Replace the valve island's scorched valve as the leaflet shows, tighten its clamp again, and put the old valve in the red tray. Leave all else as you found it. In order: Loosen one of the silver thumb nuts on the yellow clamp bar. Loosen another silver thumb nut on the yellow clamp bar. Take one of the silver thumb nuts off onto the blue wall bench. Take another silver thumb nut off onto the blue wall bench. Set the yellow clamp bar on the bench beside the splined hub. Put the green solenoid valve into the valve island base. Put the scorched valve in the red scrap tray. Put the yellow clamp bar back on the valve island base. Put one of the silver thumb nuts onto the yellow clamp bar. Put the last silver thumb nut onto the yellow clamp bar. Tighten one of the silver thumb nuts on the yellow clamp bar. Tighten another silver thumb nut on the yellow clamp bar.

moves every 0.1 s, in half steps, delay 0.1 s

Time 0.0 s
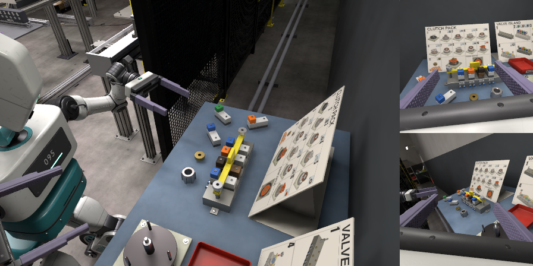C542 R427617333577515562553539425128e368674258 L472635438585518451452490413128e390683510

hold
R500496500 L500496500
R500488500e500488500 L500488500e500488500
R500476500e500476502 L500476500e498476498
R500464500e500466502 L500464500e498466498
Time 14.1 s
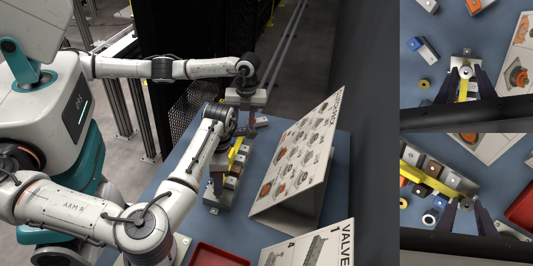C542 R503665373500600500489500401038e470605306 L528665431500600500597500476037e460615460

R500502500498616500500e500496500 L500500500500616500500
R500500500500616500500 L500500500500618500500
R500498500500616500500 L500500500500618500500
R500500500500618500500 L500500500500616500500
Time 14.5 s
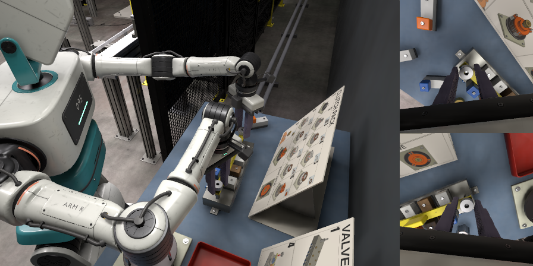C542 R503665373500600500410500456038e470605306 L528665432500600500531500405037e461613462

R500502500500618500500 L500500500500616500500
R500500500500616500500e500500500 L500500500498616500500
R500500500500616500500 L500500500498616500500
R500500500500618500500 L500500500500618500500
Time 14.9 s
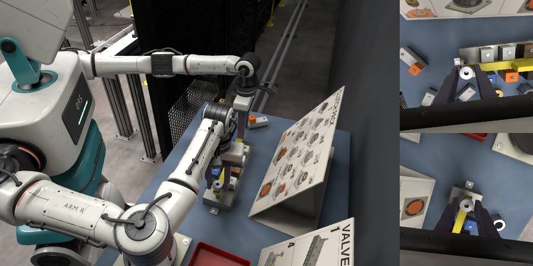C542 R503665373500600500406500533038e470606306 L528665432500600500455500411037e461611463

R498502500500618502500e500502500 L500500498500618500500e500498500
R498500500500616502500 L500500500500616500500
R500500500500616500500 L500500500500616500500
R500500500500616500500 L502500500500616500500
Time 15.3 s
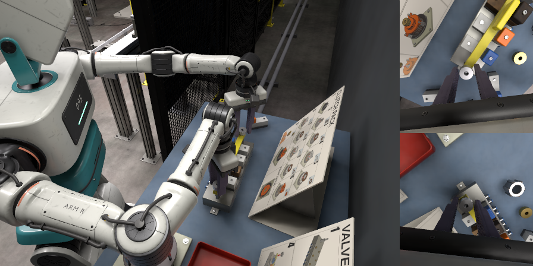C542 R503665373500600500478500598038e470607306 L528666432500600500400500491037e461610463

R500500500500616500500e500500500 L500500500500618500500
R502500500500618500500 L500500500500618500500
R500500500500610500463 L500500502500608500463
R500502500500566500500 L500500500500566500500
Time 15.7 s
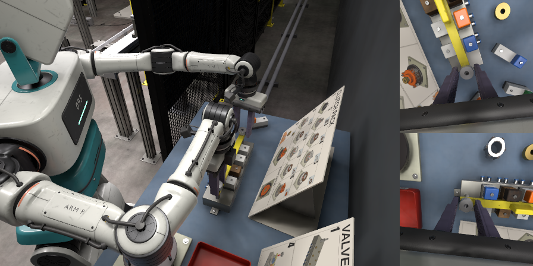C542 R503665373500600500561500579038e470608306 L528666432500600500429500571037e461608464

R500500500500522500500 L500500500500522500500
R500500502
L500500500500500500500
hold
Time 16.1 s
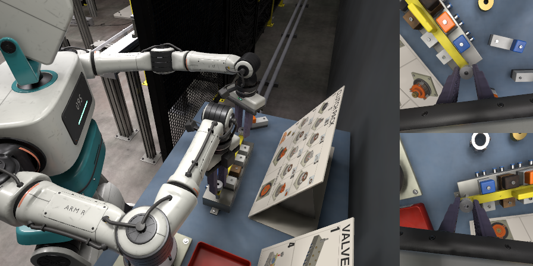C542 R503665373500600500569500573029e470608306 L528666432500600500437500577029e461608464

R500500502500492500500 L500500500500492500500
R500500502500450500500 L500500500500450500500
R500500502500404500500e500490498 L500500500500406500500
R500500502500386500500 L500500500500386500500
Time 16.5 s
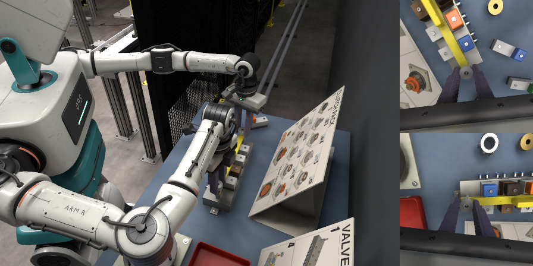C542 R503665373500600500547500588029e470608306 L528666432500600500418500558029e461608464

R500498502500382500500 L500500500500384500500e500512494
R500498502500382500500 L502500500500384500500
R500498502500382500500 L502498500500382500500
R500498502500382500500 L502498500500382500500
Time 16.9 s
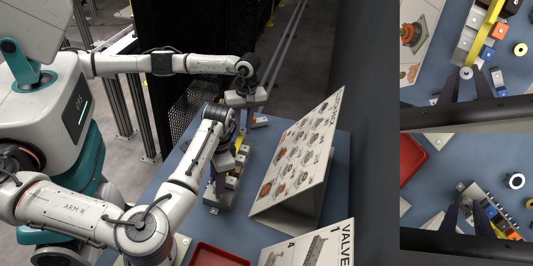C542 R503665373500600500451500587029e470607306 L528666432500600500407500462029e461610463

R500498502500382500500e500494500 L500498500500384500500
R500498502500382500500 L502498500500384500500
R500498500500382500500 L502498500500382500500
R500498500500382502500e500492502 L502498500500382500500e500512492
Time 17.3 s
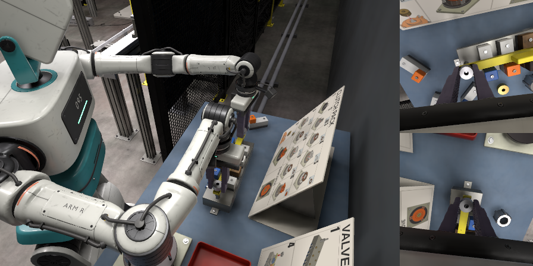C542 R503665373500600500404500527029e470606306 L528666432500600500461500408029e461611463

R500498500500382500500 L502498500500384500500
R500498502500382500500 L502498500500384498500
R500496502500382500500 L502498500500382498500
R500496502500382500500 L502498500500382500500
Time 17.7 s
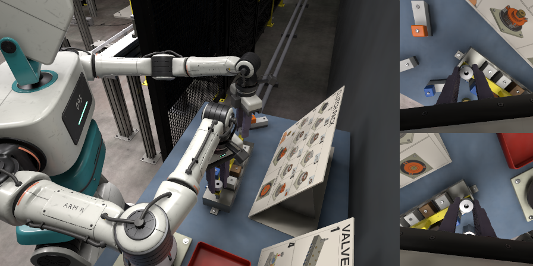C542 R503665373500600500427500432029e470606306 L528665432500600500558500418029e461614461

R500496500500384500500e500490498 L502496500500384500500
R500496500500384500500 L502496500500384500500
R500496502500382500500 L502496500500382500500
R500496502500382500500 L502496500500382500500
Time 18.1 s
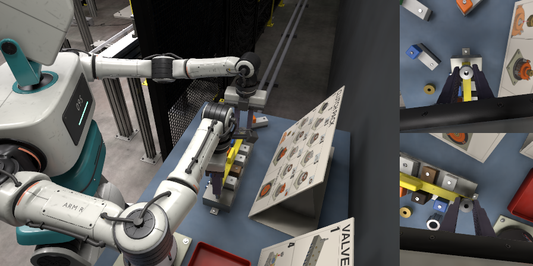C542 R503665373500600500496500400029e470605305 L528665432500600500599500483029e461615461

R500496502500384500500e500494500 L502496500500384500500
R500496502500384500500 L502496500500384500500e499510484
R500496502500390500500 L502496500500392500500
R500496502500432500500 L502496500500432500500
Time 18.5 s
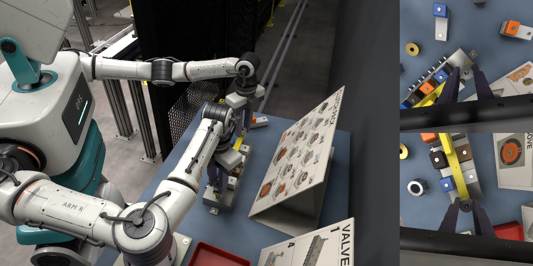C542 R503665373500600500575500434029e470604305 L528665432500600500575500566029e460617459

R500496502500478500500
R500496502500496500500
L502496500500500500500
hold
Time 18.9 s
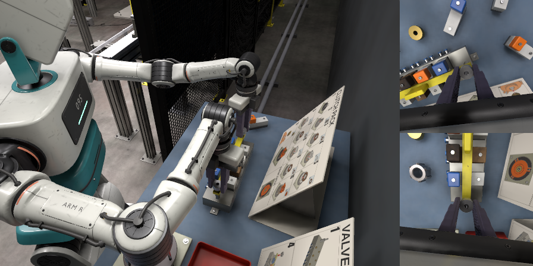C542 R503665373500600500587500450029e470604305 L528665432500600500561500580029e460618458

R500496502500502500510 L502496500500500500510
R500496502500502500508 L502496500500502500508
hold
L500496500
hold
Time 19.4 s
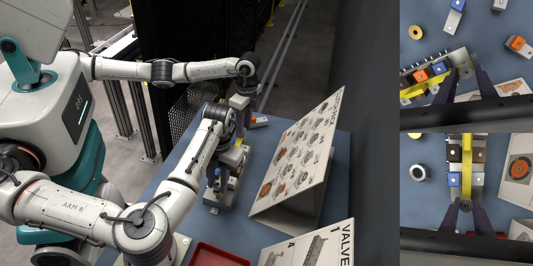C542 R503665373500600500587500450037e470604305 L528665431500600500561500579039e460617458

hold
R500500498500508500500 L500502500500508500500
R500500498500550500500 L500502500500550500500
R500502500500594500500 L500500500500594500500
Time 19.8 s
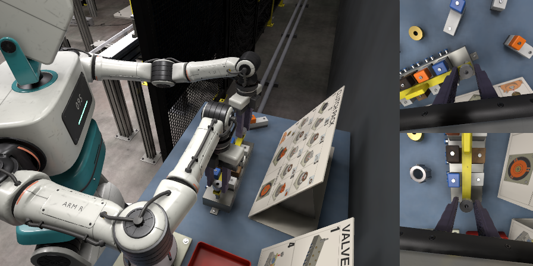C542 R503665373501600500585500448037e470604305 L528665431500600500563500578037e460617458

R500502500500614500500e500500500 L500498500500612500500
R500500500500618500500 L500500500500616500500
R500500500500616500500 L500500500500618500500
R500500500500616500500e500498500 L500500500500618500500
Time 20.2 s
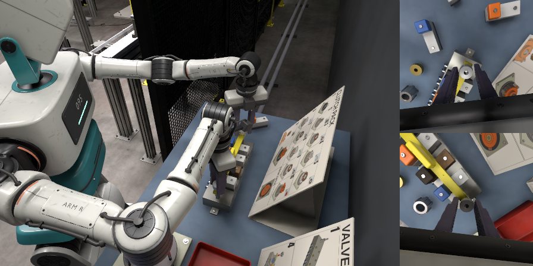C542 R503665373500600500511500401037e470605305 L528665431500600500600500498037e461615460

R500500500500618500500 L500500500500616500500
R500500500500618500500 L500500500498616500500
R500502500500616502500 L500500500498616500500
R500500500500616502500e500498500 L500500500500616500500
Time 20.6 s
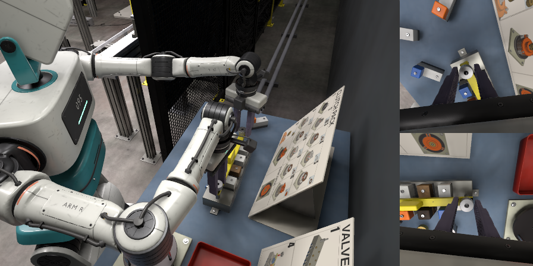C542 R503665373500600500429500430037e470606306 L528665431499600500561500421037e461613461

R500500500498616500500 L502500500500618498500
R500500500498618500500 L502500500500618500500
R500502500500618500500 L500500500500616500500
R500500498500616500500e500500498 L500500498498616500500e500500502
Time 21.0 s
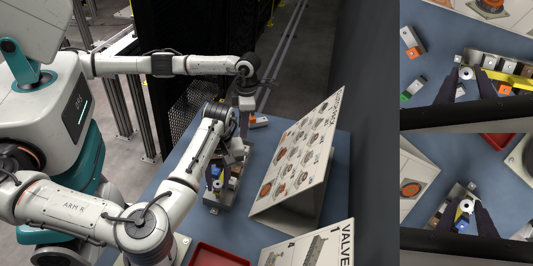C542 R503665373500600500401500512037e470606306 L528665432500600500476500403037e461611462

R500500500500616500500 L500500502500618500500
R500500500500616500500 L498500500500618500500
R500502500500616500500 L500500500500616500500
R500500500500618500500e500500500 L500500500500616500500
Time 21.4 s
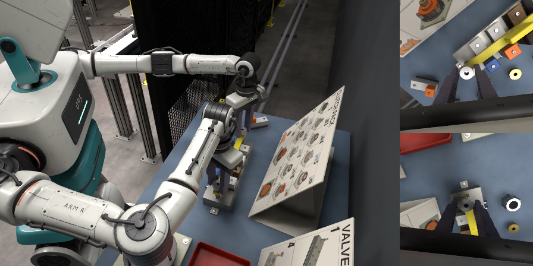C542 R503665373500600500438500578037e470606306 L528665432500600500414500449037e461610463

R500500500500618500500 L500500500500616500500
R500500500500616500500 L500500500500616500500
R500500500500616500500e500502500 L500500500500618502500
R500500500500610500463 L500500502500610500463
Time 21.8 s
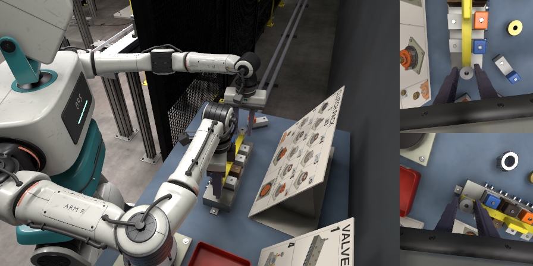C542 R503665373500600500533500594037e470607306 L528665431500600500411500545037e461608464

R500500500500568500500 L500500500500566500500
L500500500500522500500
hold
R500500500500500500500
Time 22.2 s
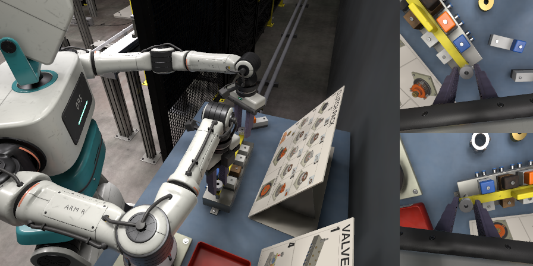C542 R503665373500600500568500573031e470608306 L528665432500600500437500577029e461608464

hold
R500500502500492500500 L500500500500492500500
R500500502500450500500 L500500500500450500500
R500500502502406500500e500492498 L500500500500406500500
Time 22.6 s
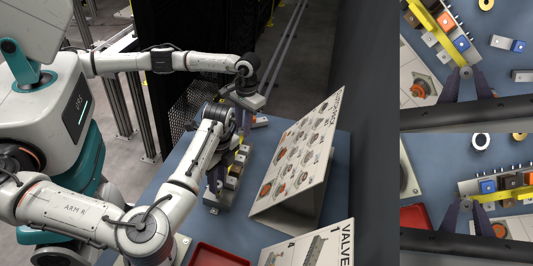C542 R503665373500600500567500575029e470608306 L528665432500600500435500576029e461608464

R500500502500386500500 L500500498500386500500
R500500502500382500500 L500500498500382500500e502512492
R500500502500382500500 L500500498500384500500
R500500502500384500500 L502498498500384500500
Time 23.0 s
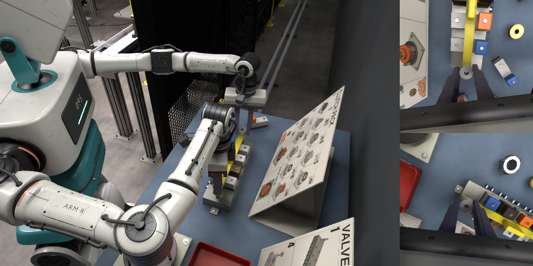C542 R503665373500600500482500598029e470607306 L528665432500600500400500495029e461610463

R500498502500384502500e500494500 L502498498500384500500
R500498502500382502500 L502498498500382500500
R500498502500382500500 L502498500500382500500
R500498502502382500500 L502498500500384500500
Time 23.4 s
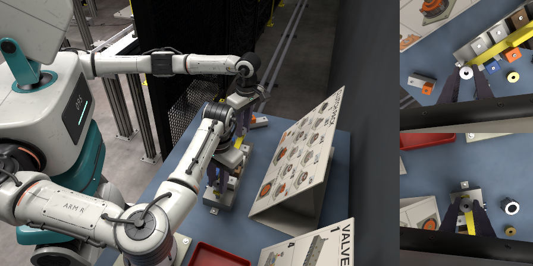C542 R503665372500600500412500547029e470606306 L528665432500600500442500418029e461611462

R500498502500382500500e500494500 L502498500500384500500
R500498502500384500500 L502498500500382498500
R500498502500384502500 L502498500500382498500e502512494
R500498502500382502500 L502498500500384500500
